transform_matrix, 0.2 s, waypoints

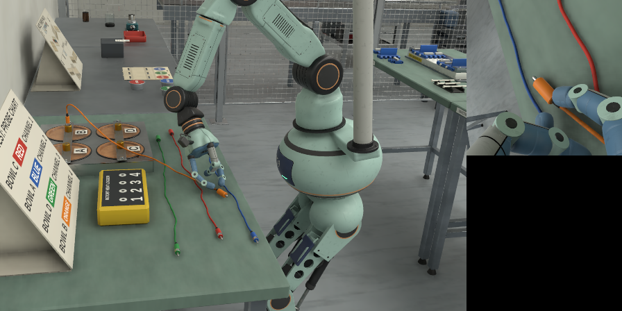R 329 248 32, -30 65 -70, 30 -64 -71, 26, tips 0 28 102, 15 9 147, -15 9 146. Base. Camera 641 1574 689, -24 -89 -39, -97 24 5
matrix: 0.908 0.296 -0.296 0.329 0.419 -0.636 0.648 0.248 0.004 -0.712 -0.702 0.032; gripper: 0.026; thumb: 0.000 0.028 0.102; index: 0.015 0.009 0.147; middle: -0.015 0.009 0.146
base: 0.000 0.000 0.000

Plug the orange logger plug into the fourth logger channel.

matrix: 0.910 0.295 -0.291 0.328 0.415 -0.638 0.649 0.249 0.006 -0.711 -0.703 0.022; thumb: 0.000 0.028 0.103; index: 0.015 0.008 0.147
